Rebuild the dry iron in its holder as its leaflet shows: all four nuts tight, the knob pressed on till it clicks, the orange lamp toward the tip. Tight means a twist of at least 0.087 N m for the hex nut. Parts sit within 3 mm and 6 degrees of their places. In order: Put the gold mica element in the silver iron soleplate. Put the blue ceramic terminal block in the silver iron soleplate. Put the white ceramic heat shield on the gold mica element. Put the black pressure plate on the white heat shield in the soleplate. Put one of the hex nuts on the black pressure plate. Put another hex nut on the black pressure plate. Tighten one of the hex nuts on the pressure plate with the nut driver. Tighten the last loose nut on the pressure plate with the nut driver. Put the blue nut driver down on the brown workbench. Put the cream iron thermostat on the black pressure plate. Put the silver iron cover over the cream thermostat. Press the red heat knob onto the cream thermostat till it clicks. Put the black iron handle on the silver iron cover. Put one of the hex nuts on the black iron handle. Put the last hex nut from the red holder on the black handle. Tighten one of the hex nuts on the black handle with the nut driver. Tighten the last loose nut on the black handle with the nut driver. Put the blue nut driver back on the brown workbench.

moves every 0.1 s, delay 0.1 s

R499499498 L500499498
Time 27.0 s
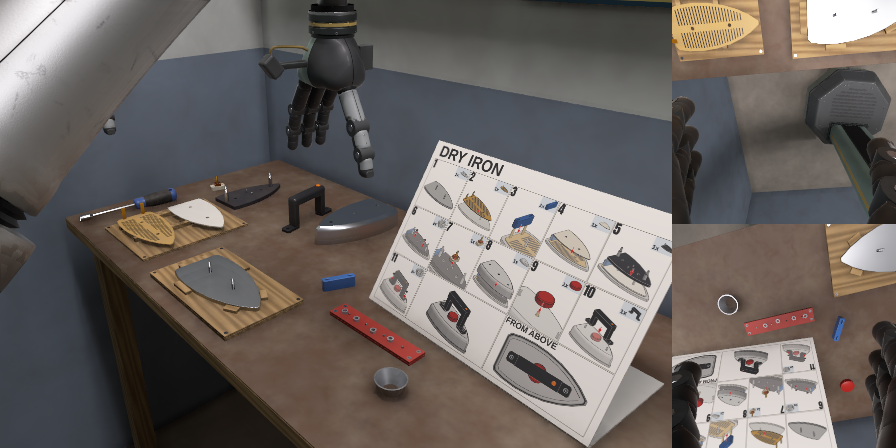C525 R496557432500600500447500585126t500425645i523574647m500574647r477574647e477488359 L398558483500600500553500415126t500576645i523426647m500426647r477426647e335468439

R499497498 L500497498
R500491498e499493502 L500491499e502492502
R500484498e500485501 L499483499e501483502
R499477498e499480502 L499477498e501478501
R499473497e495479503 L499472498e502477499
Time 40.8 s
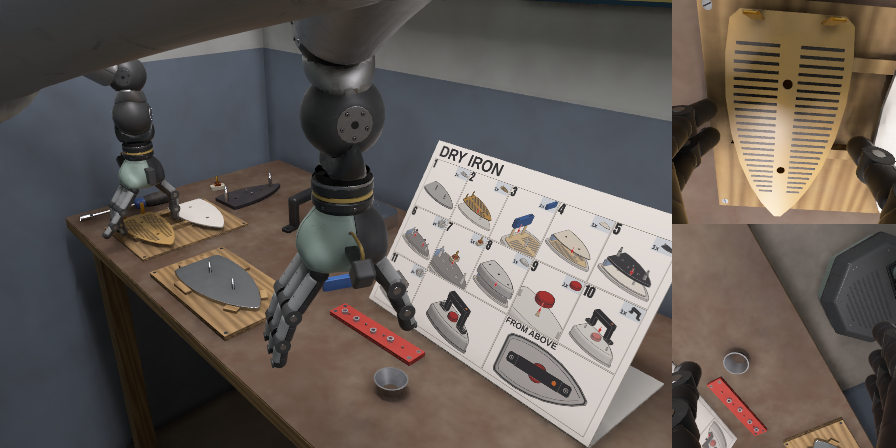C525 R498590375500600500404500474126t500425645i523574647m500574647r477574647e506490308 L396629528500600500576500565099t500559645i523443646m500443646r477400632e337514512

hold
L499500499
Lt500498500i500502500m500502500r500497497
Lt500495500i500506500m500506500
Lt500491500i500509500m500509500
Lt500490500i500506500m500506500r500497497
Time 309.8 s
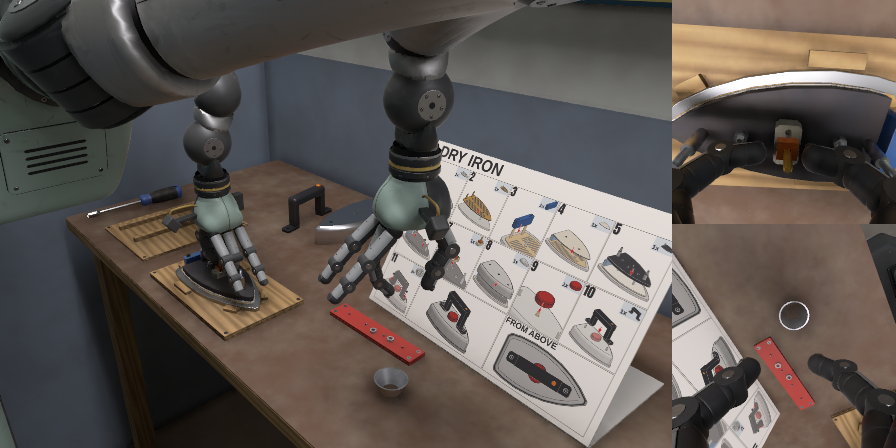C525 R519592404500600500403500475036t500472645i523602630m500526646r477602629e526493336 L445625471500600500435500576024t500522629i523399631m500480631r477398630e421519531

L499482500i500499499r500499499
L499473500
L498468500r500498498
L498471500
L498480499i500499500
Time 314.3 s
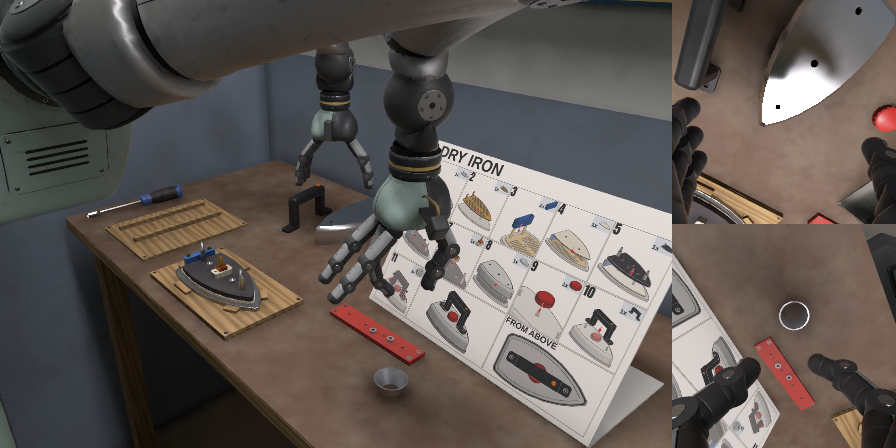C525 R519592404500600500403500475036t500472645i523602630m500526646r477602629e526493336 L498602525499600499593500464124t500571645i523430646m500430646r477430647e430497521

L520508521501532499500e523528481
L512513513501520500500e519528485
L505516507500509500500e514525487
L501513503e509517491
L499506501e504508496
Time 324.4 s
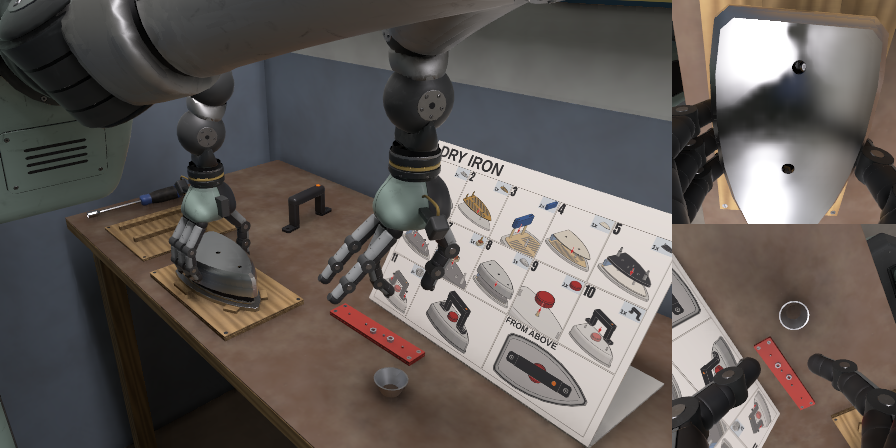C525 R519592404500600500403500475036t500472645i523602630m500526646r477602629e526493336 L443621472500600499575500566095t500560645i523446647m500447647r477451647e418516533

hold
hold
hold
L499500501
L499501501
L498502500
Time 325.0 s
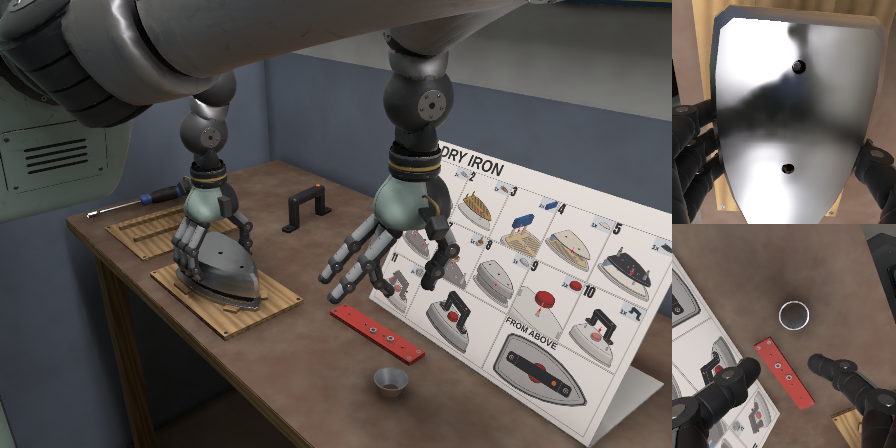C525 R519592404500600500403500475036t500472645i523602630m500526646r477602629e526493336 L444622472500600499576500566095t500560645i523446647m500447647r477451647e418517533

L498502500
L499503500t500475499i500517499m500516499r500513499
L499503500
hold
hold
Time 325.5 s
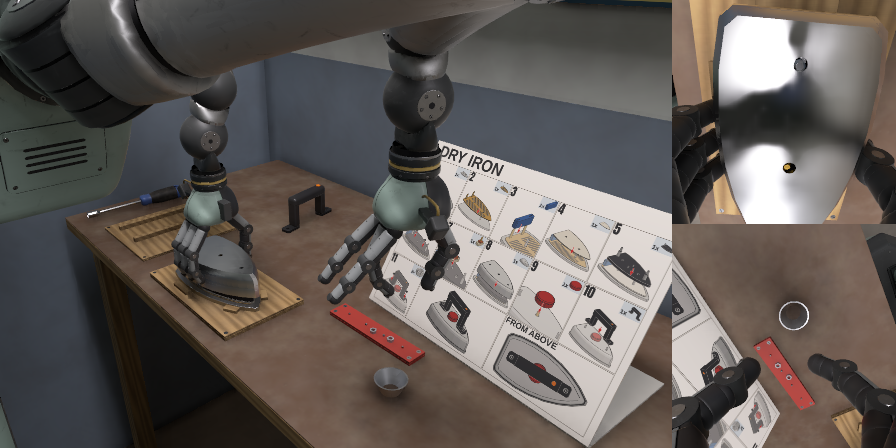C525 R519592404500600500403500475036t500472645i523602630m500526646r477602629e526493336 L444623472500600499575500566094t500560644i523447646m500449647r477452646e418518533

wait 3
L498500500500501500500
hold
L498500500501501501500
hold
L499500500502501501500
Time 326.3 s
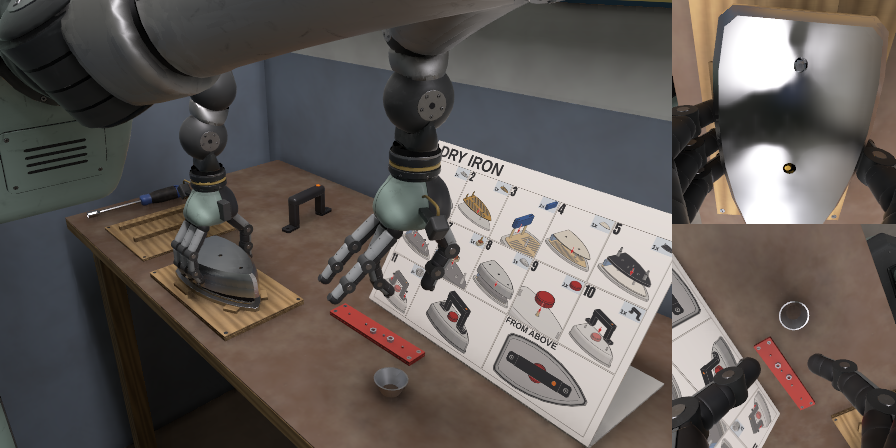C525 R519592404500600500403500475036t500472645i523602630m500526646r477602629e526493336 L443623472500600499576501565095t500561644i523447646m500449646r477452646e418518533

L499500500
L499500500502500501500
L499500500502500502500
hold
hold
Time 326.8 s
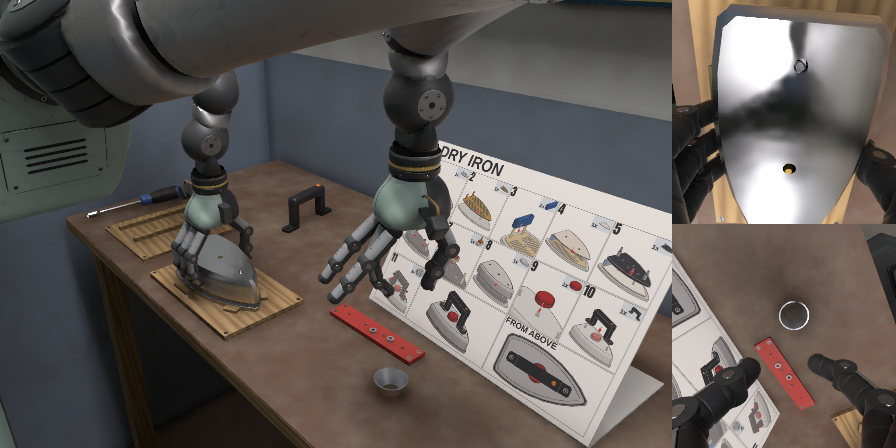C525 R519592404500600500403500475036t500472645i523602630m500526646r477602629e526493336 L443624472498600502576500564095t500561644i523447646m500449646r477452646e421518530

L499500500
L499500500499500499500
L499501499498500498500
L498502500498500498500e494499504
L498503500
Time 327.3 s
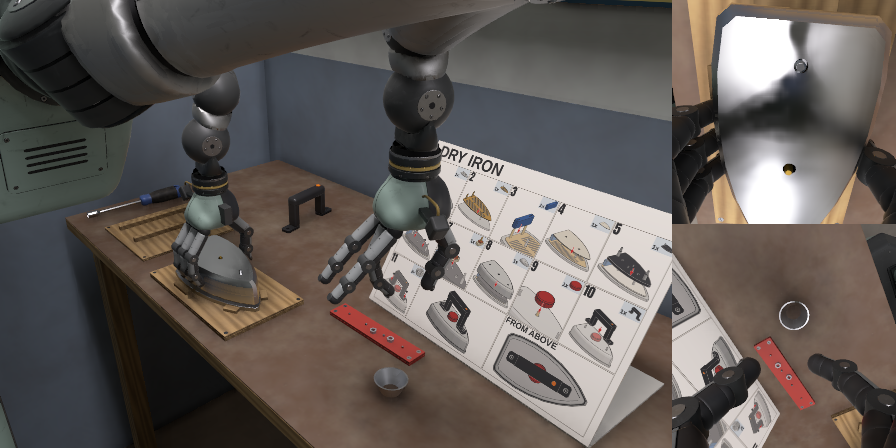C525 R519592404500600500403500475036t500472645i523602630m500526646r477602629e526493336 L443624472499600501576500565095t500561644i523447646m500449646r477452646e420519531

L499502500
L499501499t500472500i500517500m500516500r500512500
L499500499
Lt500472499r500512499
L499500500
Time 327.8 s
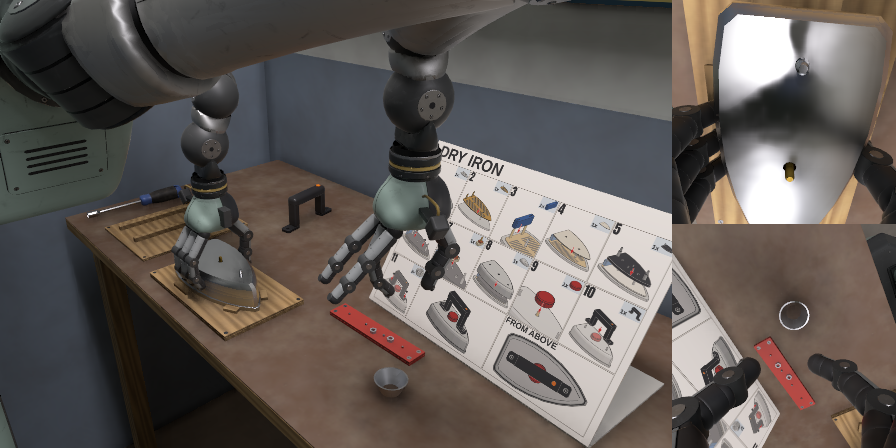C525 R519592404500600500403500475036t500472645i523602630m500526646r477602629e526493336 L443626472499600500576501564091t500559644i523448646m500450647r477453646e420519531

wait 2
Lt500485501i500509500m500509500r500507500
Lt500499500i500501500m500501500r500501500
Lt500499500i500501500m500501500r500500501
L499500500t500499500i500500501m500500501r500499500
Lt500499501i500500501m500500501
Lt500499501m500499500
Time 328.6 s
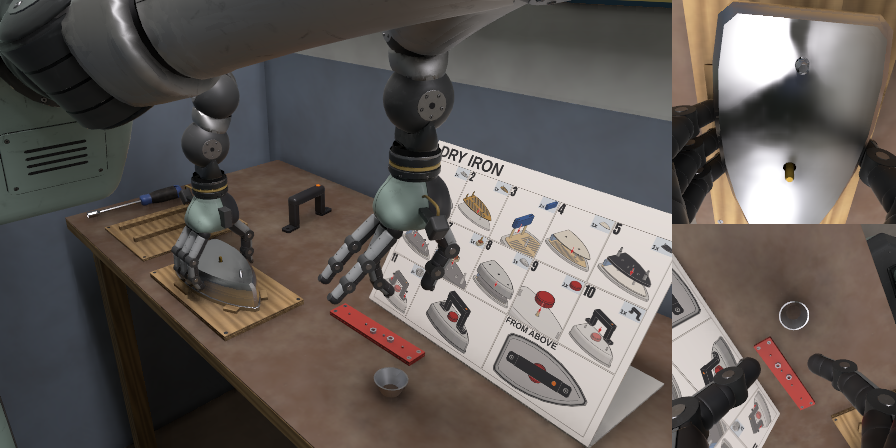C525 R519592404500600500403500475036t500472645i523602630m500526646r477602629e526493336 L443626472499600500576501565098t500563643i523445646m500447647r477451647e420519531

Lt500502501i500497500m500496500r500496500
Lt500503501i500493500m500492500r500488500
Lt500505501i500490500m500490500r500485500
Lt500506501i500489500m500490500r500486500
Lm500492500r500491500
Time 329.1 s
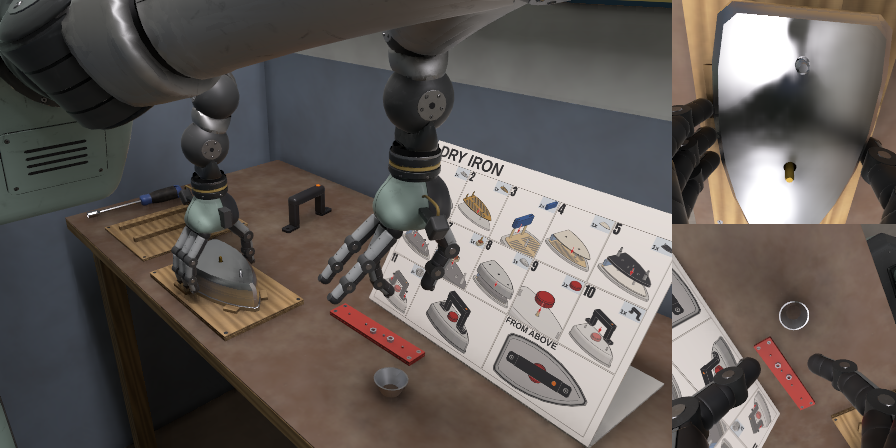C525 R519592404500600500403500475036t500472645i523602630m500526646r477602629e526493336 L443626472499600500576500565111t500567645i523437647m500438647r477438647e420519531

Lt500502500
hold
hold
L499494500
L499485500
L499475500
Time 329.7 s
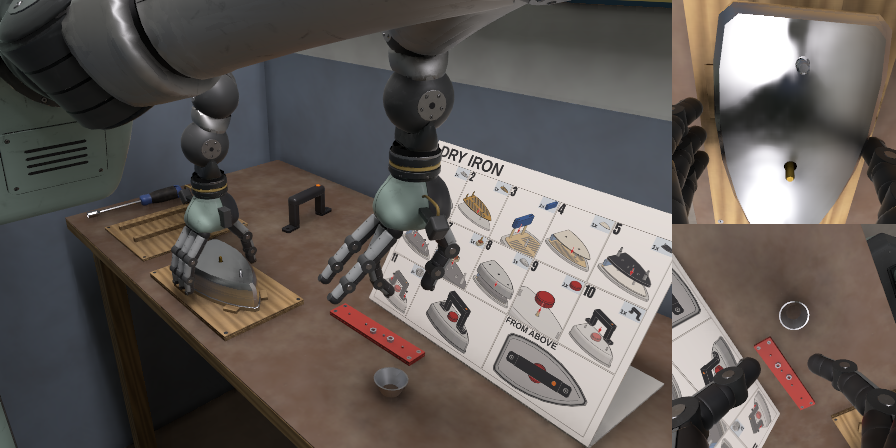C525 R519592404500600500403500475036t500472645i523602630m500526646r477602629e526493336 L443625472499600500576501565120t500570645i523431647m500432647r477432647e420518531

L498466500
L499466500500500499500
L499475500
L499485501
hold
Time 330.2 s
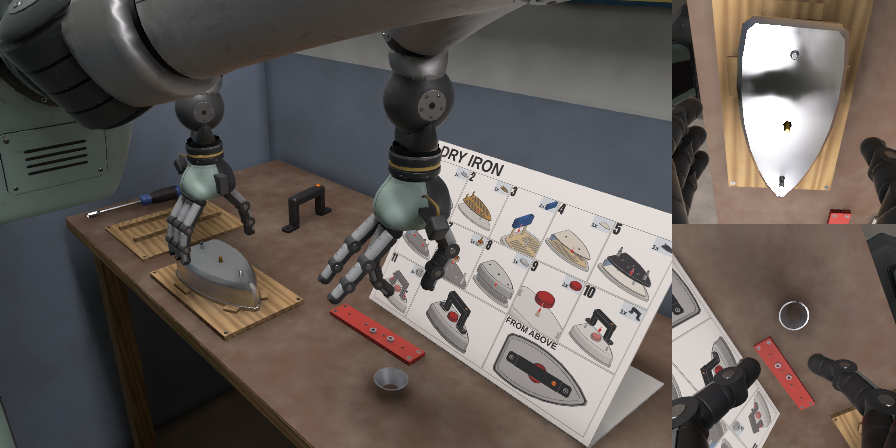C525 R519592404500600500403500475036t500472645i523602630m500526646r477602629e526493336 L443610472501600500576500565120t500570645i523432647m500432647r477432647e417508533

hold
hold
hold
B500499500
B500493500
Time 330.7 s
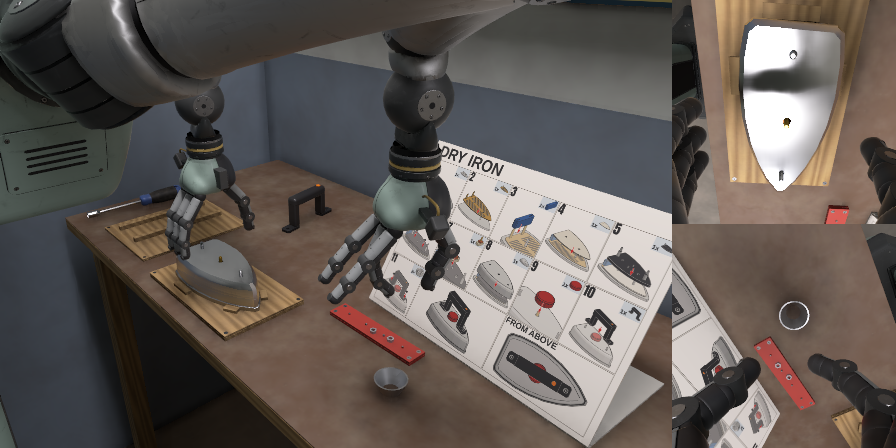C525 R519592404500600500403500475036t500472645i523602630m500526646r477602629e526493336 L443609472500600500576500565120t500570645i523432647m500432647r477432647e417507533

B500482500
L500499498 B499468500
B498457500
B498449499
B499443499
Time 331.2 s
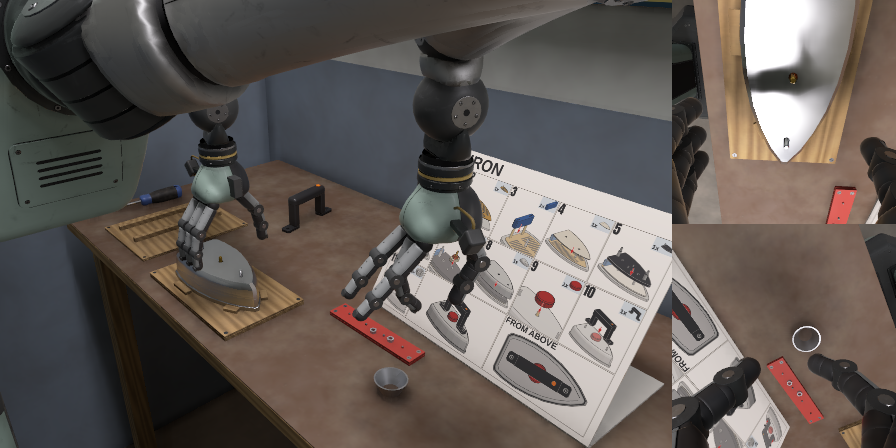C525 R528592392500600500403500475036t500472645i523602630m500526646r477602629e534493326 L453609460500600500576500565120t500570645i523432647m500432647r477432647e425507523

B499442500
B499444500
B498449500
B499457500
B499467500
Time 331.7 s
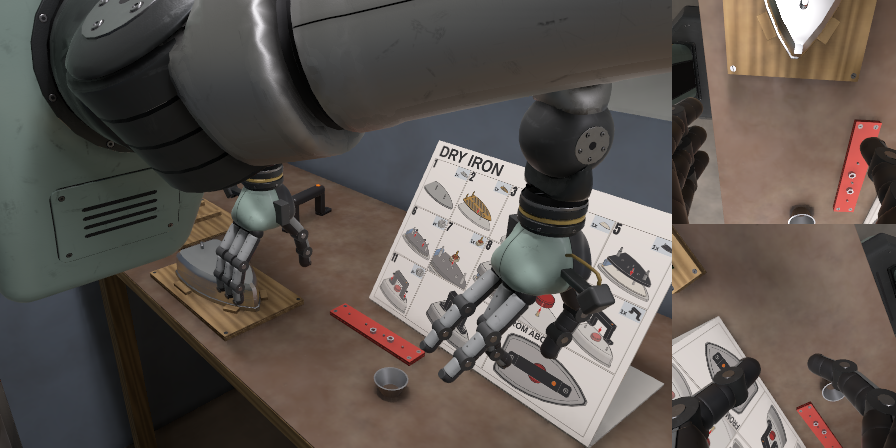C525 R548593368500600500403500475036t500472645i523602630m500526646r477602629e553493302 L472609436500600500576500565120t500570645i523432647m500432647r477432647e444507499

B499479499
hold
hold
L498500504 B500500500
L503499510
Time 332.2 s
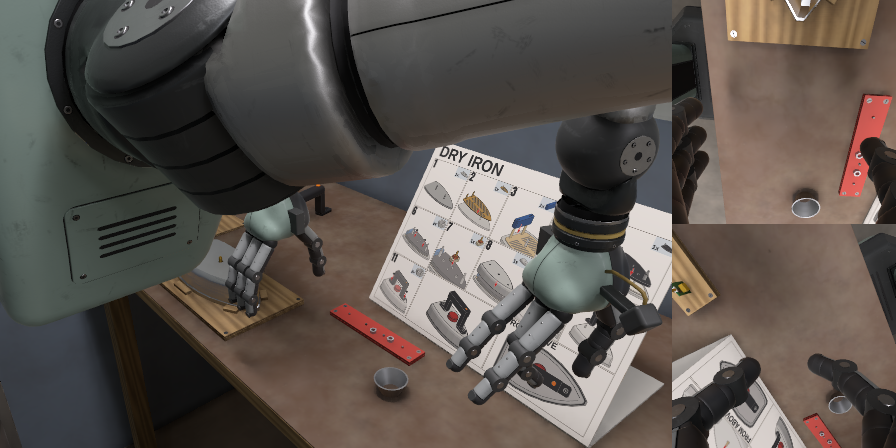C525 R552592362500600500403500475036t500472645i523602630m500526646r477602629e559492295 L476609431500600500577500564120t500570645i523432647m500432647r477432647e449507492

L509498518
L514499532
L516499545
L516499550
L517499551e479495508
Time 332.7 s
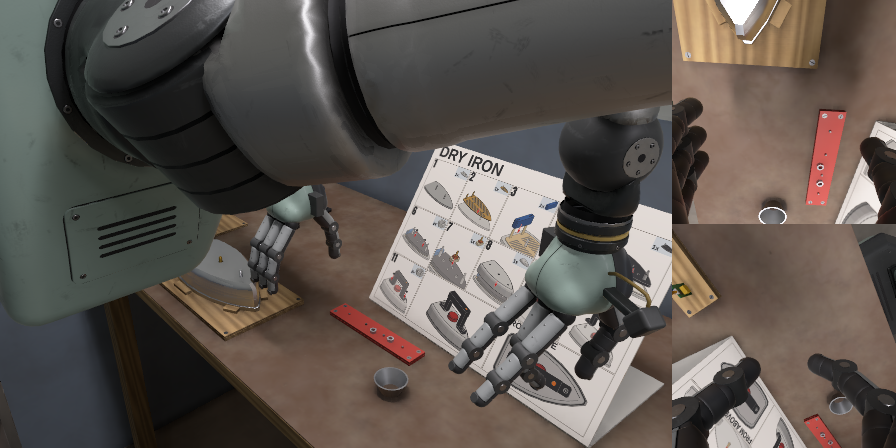C525 R552592361500600500403500475036t500472645i523602630m500526646r477602629e558493294 L483608447500600500577500564120t500570645i523432647m500432647r477432647e441506496

L519500551e487495504
L520500551
L521499550
L523499548t500497500i500502500m500501500r500502500
L529499545t500494500i500505500m500504500r500505500
